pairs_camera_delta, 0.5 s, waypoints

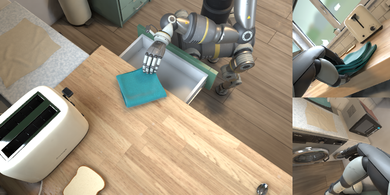R -137 -586 932, 3 43 90, -100 10 -1, 81, tips 13 -10 103, 18 89 104, 3 89 105, -11 90 102, -24 88 86. L 4 -109 892, -24 86 44, 33 -36 87, 16, tips 13 -25 105, 18 -53 106, 4 -53 106, -10 -52 102, -23 -55 92. Camera 1696, -4 -43 -90

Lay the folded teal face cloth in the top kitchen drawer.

R: position x=+0 y=+0 z=+0 | L: position x=+0 y=-1 z=+5 rotation rx=+0.0 ry=-0.1 rz=+0.0 grip=-16 thumb thumb_x=+0 thumb_y=-10 thumb_z=+0 index index_x=+0 index_y=+12 index_z=-1 middle middle_x=+0 middle_y=+10 middle_z=+0 ring ring_x=+0 ring_y=+9 ring_z=+0 little little_x=+0 little_y=+11 little_z=+0
